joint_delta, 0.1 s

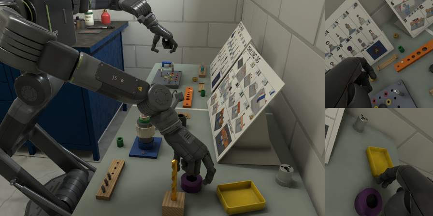R joints 91 50 -121 75 56 -40 75, 590 -411 846, 0 0 -100, 91 -40 0, 71, tips 15 4 125, 24 90 125, 6 89 125, -10 40 66, -21 39 60. L joints 77 71 -82 126 51 -68 62, 432 273 971, 0 -1 -100, -100 0 0, 33, tips 15 -14 108, 16 -80 109, 6 -44 74, -10 -41 66, -22 -40 60. Torso joints 327. Base. Camera 589 -980 1334, -12 88 -46, 99 13 -1

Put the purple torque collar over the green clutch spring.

R481485489478488523521501t500499500i500500500m500499500r499500500l501500500 L501500501501502499499501t500500500i500500500m500500500r500500499l500500500 T499
